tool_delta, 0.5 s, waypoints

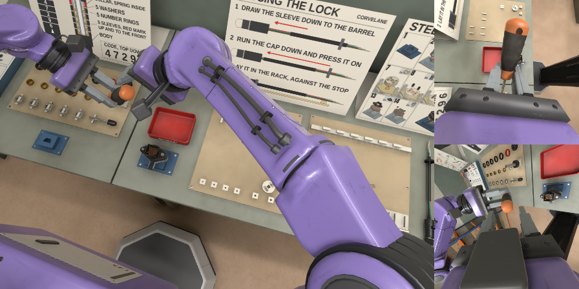R -162 469 306, -66 71 24, 67 70 -25, 52. L -245 557 338, 62 75 -23, -37 3 -93, 27. Base. Camera 787, 0 93 36, 100 0 0

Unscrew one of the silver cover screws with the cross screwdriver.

R499499501500500500500 L499501499500501496474 B500500500
